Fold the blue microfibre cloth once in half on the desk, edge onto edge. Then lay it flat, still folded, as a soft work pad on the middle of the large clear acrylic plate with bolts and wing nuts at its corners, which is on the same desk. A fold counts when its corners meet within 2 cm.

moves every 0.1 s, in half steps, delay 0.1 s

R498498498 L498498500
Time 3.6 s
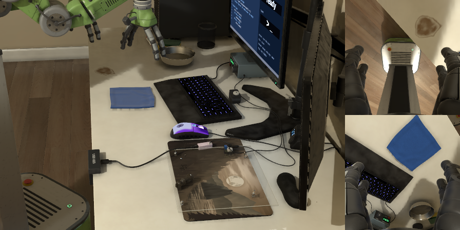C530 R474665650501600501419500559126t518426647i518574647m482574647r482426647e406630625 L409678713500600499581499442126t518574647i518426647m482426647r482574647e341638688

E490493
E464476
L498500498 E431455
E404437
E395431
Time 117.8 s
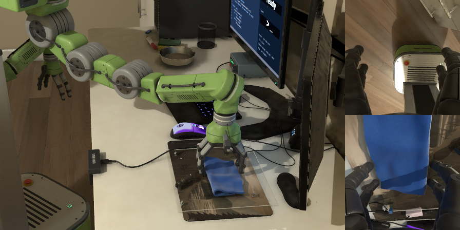C530 R535708542500600501400500494094t518444648i518553648m482554648r482447648e470660582 L371752734500600499581499442126t518574647i518426647m482426647r482574647e322711681

Ri500499499
Rt500501499
Rt500503499i500497499m500497499r500502499
R496498499t500506500i500493500m500493500r500507500
R494498498t500507500i500491500m500491500r500508500
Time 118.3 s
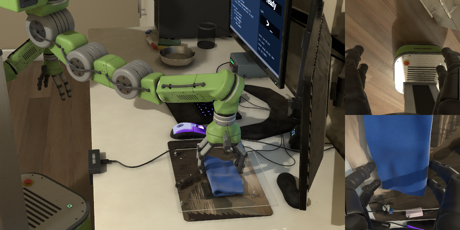C530 R536708542500600501400500494086t518448647i518550647m482550647r482450647e470660582 L371752734500600499581499442126t518574647i518426647m482426647r482574647e322711681

R494498498t500507500i500492500m500492500r500508500
R493500500t500506499i500493499m500493499r500507499
R493500500t500505500i500495499m500495499r500505499
R493498500
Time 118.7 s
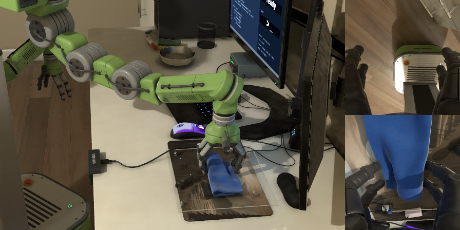C530 R535708542500600501400500494069t518456646i518541647m482541647r482459647e470661582 L371752734500600499581499442126t518574647i518426647m482426647r482574647e322711681

Rt500504500i500496500m500496500r500503500
hold
Rt500503500i500498500m500498500
Rt500502500r500502500
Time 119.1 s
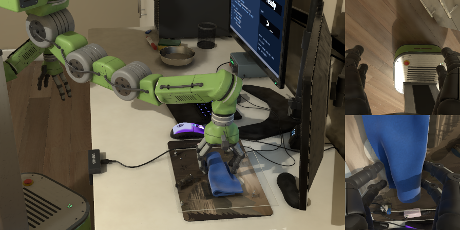C530 R534708542500600501400500494060t518460646i518537646m482537646r482463647e470661582 L371752734500600499581499442126t518574647i518426647m482426647r482574647e322711681

Rt500502500i500499500m500499500
R496498499
hold
R497498501t500501500i500499500m500499500
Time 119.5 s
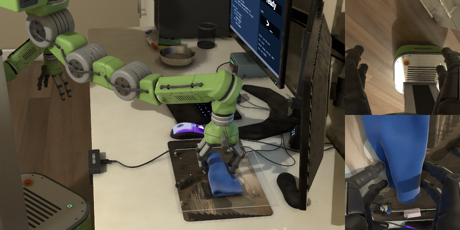C530 R534708542500600501400500494058t518462646i518536646m482536646r482464647e469662582 L371752734500600499581499442126t518574647i518426647m482426647r482574647e322711681

hold
Ri500504500m500504500
hold
Ri500504500m500504500
Ri500504500m500504500
Ri500504500m500504500
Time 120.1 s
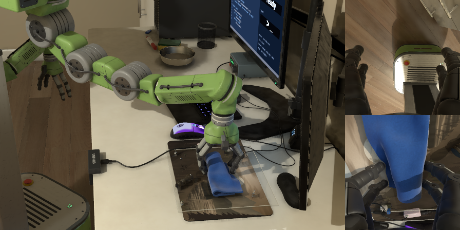C530 R534708542500600501400500494062t518463646i518540646m482541646r482464647e469662582 L371752734500600499581499442126t518574647i518426647m482426647r482574647e322711681

Ri500504500m500504500
Ri500504500m500504500
Ri500504500m500504500
Ri500504500m500504500
Ri500504500m500504500
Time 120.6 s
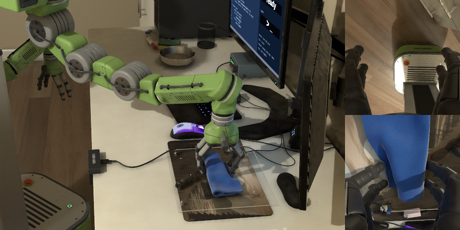C530 R534708542500600501400500494067t518463646i518546646m482546646r482464647e469662582 L371752734500600499581499442126t518574647i518426647m482426647r482574647e322711681

Ri500504500m500504500
Ri500504500m500504500
Ri500504500m500504500
Ri500504500m500504500
hold
Ri500503500m500503500
hold
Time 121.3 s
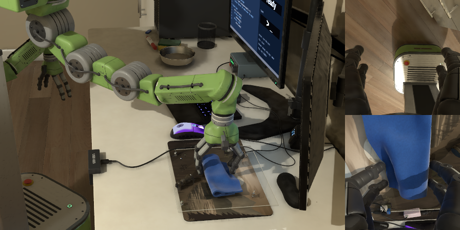C530 R534708542500600501400500494076t518463646i518555647m482555647r482464647e469662582 L371752734500600499581499442126t518574647i518426647m482426647r482574647e322711681

Ri500502500m500502500
Ri500502500m500502500
Ri500502500m500502500
Rm500502500
Ri500502500
Rm500502500
hold
Ri500501500
Ri500501500m500501500
Rm500501500
Ri500501500
Rm500501500
Ri500501500
Rt500491500i500488500m500488500r500490500
R499496502t500485500i500494500m500493500r500484500
R503494502t500485500i500498500m500498500r500484500
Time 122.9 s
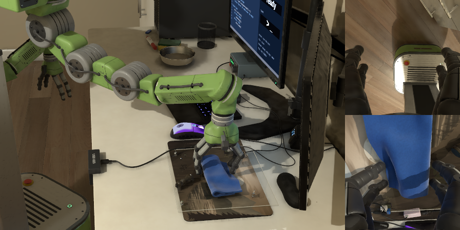C530 R534708542500600501400500494079t518458647i518553647m482553647r482459647e469661582 L371752734500600499581499442126t518574647i518426647m482426647r482574647e322711681

R506486502
R506478499
R507472493497498501500r500498500
R511468488496496499500
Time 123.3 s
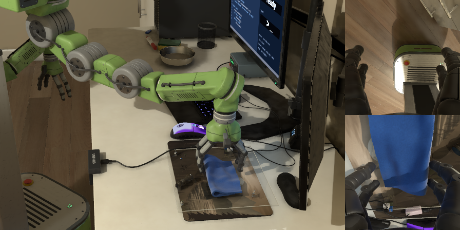C530 R536705542500600501400500494091t518446647i518554647m482554647r482447647e471657582 L371752734500600499581499442126t518574647i518426647m482426647r482574647e322711681

R515464486491496499500
R516462484491498499500
R517464485491498499500
R517466485491496499500
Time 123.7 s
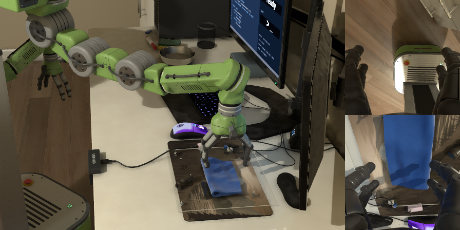C530 R539699539500600496400500491091t518446647i518554647m482554647r482446647e474649581 L371752734500600499581499442126t518574647i518426647m482426647r482574647e322711681

R511476491
R505486496
hold
hold
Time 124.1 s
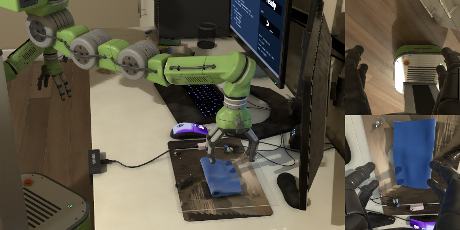C530 R542695537500600493401500490091t518446647i518554647m482554647r482446647e475644581 L371752734500600499581499442126t518574647i518426647m482426647r482574647e322711681

R499504502t500502500i500499500m500499500r500501500
R502510504t500508500i500494500m500494500r500507500
R502514504t500512500i500489500m500489500r500511500
R501512503500498500500i500489500m500489500r500511500
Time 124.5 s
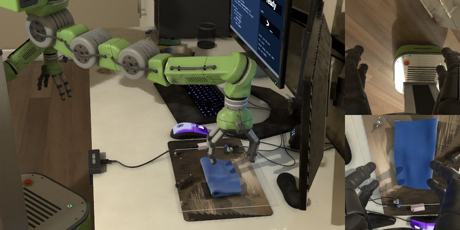C530 R543696537501600493401500490083t518451647i518551647m482551647r482450647e475644581 L371752734500600499581499442126t518574647i518426647m482426647r482574647e322711681

R501512503t500506500i500489500m500489500r500512500
R501510506501498498500t500503500i500488500m500488500r500512500
R499512504t500504500i500488500m500488500r500512500
R501514503t500507500i500488500m500488500r500512500
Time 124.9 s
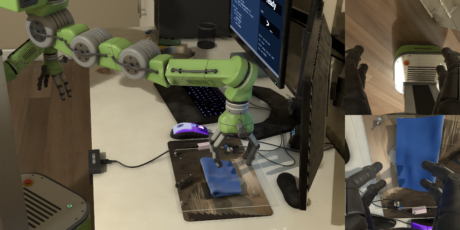C530 R543699538501600493401500488061t518459647i518536647m482537647r482464647e476645582 L371752734500600499581499442126t518574647i518426647m482426647r482574647e322711681

R501512503500498500500t500512500i500489500m500488500r500511500
R501512503t500512500i500494500m500494500r500506500
R499514502t500508500i500498500r500501500
R501512503t500505498i500489497m500489497r500511497
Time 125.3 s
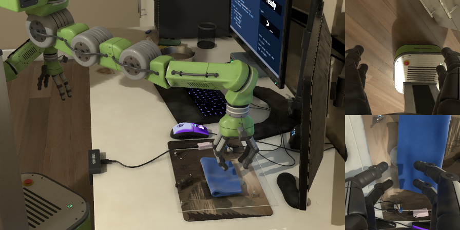C530 R544703538501600493401500488037t518472647i518525647m482525647r482475647e476644582 L371752734500600499581499442126t518574647i518426647m482426647r482574647e322711681

R501512503501498498500t500502500i500498500m500498500r500502500
R502510501t500505499i500494498m500494498r500506498
R499506502t500512497i500487495m500486495r500513495
Rt500500501i500501500m500501500r500499500
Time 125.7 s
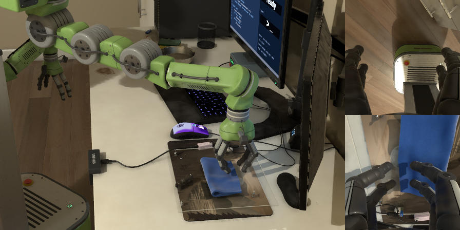C530 R545705539501600494401500487026t518478646i518519645m482519645r482481645e476643582 L371752734500600499581499442126t518574647i518426647m482426647r482574647e322711681

Rt500497501i500506502m500507502r500493502
Rt500494502m500510503
hold
R497500501
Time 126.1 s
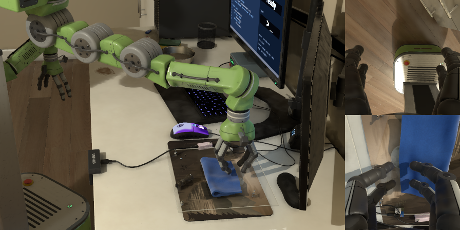C530 R545705539501600494401500487029t518477646i518522646m482522646r482478646e476643582 L371752734500600499581499442126t518574647i518426647m482426647r482574647e322711681

R497502501
R496506502
R494508501
R496508499
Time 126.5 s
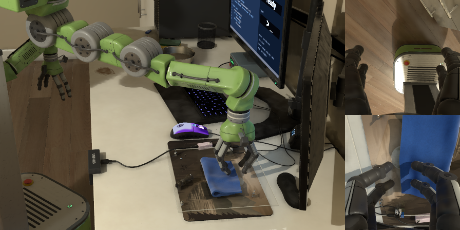C530 R545707539501600494401500487030t518477646i518522646m482523646r482477646e476643582 L371752734500600499581499442126t518574647i518426647m482426647r482574647e322711681

R496504499
R496504499
R494506501
R497506501m500501501
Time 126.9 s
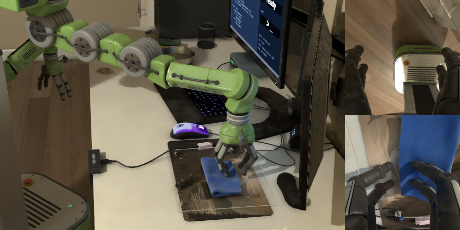C530 R545708539501600494401500487030t518477646i518522646m482522646r482477646e476642582 L371752734500600499581499442126t518574647i518426647m482426647r482574647e322711681

Ri500501500m500502501
hold
hold
Rt500505500i500496500m500497501r500504500
hold
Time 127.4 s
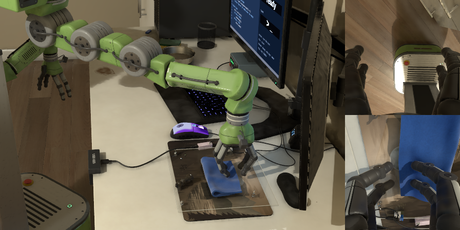C530 R545708539501600494401500487030t518477646i518523646m482522646r482477646e476642582 L371752734500600499581499442126t518574647i518426647m482426647r482574647e322711681

Rt500505500m500497501r500504500
Rt500505500i500496500m500496500r500504500
Rt500505500i500496500r500504500
Rt500505500i500496500m500497501r500504500
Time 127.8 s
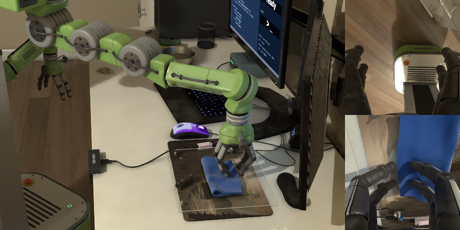C530 R545708539501600494401500487018t518484646i518518646m482518646r482482646e476642582 L371752734500600499581499442126t518574647i518426647m482426647r482574647e322711681

R499504502t500505500i500496500m500497501r500504500
Rt500505500i500496500r500504500
Rt500505500i500496500m500497501r500504500
Rt500505500i500496500m500497501r500504500
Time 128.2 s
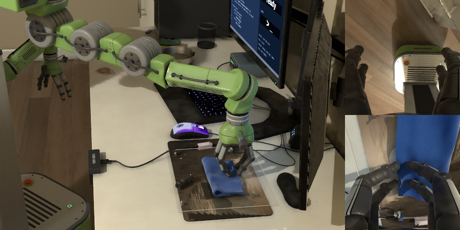C530 R545708539501600494401500487007t518490647i518514646m482515646r482486646e476642582 L371752734500600499581499442126t518574647i518426647m482426647r482574647e322711681

Rt500505500i500496500m500496501r500504500
Rt500505500i500496500m500496500r500504500
Rt500505500i500495500m500496500r500505500
Rt500505500i500495500m500496500r500505500
